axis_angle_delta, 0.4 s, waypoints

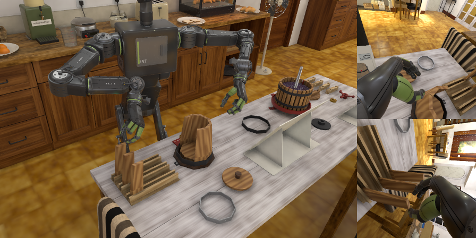R 451 -241 975, 16 -69 -71, 93 34 -12, 34, tips 15 22 125, 23 71 125, 6 71 125, -10 40 66, -21 39 60. L 476 221 1031, 1 -70 -71, -98 -13 11, 35, tips 15 -22 124, 24 -72 125, 6 -71 125, -10 -40 66, -21 -39 60. Base. Camera 1362 -444 1679, -75 36 -55, 41 91 4

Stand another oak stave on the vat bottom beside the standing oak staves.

right position: 0.0 -2.2 -0.2; rotation: 0.04 -0.03 -1.00 7.2; gripper: 3.4; thumb: 0.0 0.0 0.0; index: 0.0 0.0 0.0; middle: 0.0 0.0 0.0; ring: 0.0 0.0 0.0; little: 0.1 0.0 0.0
left position: 0.0 0.0 0.0; gripper: 3.4; thumb: 0.0 0.0 0.0; index: 0.0 0.1 0.0; middle: 0.0 0.0 0.0; ring: 0.0 0.0 0.0; little: 0.0 0.0 0.0
base: 0.0 0.0 0.0
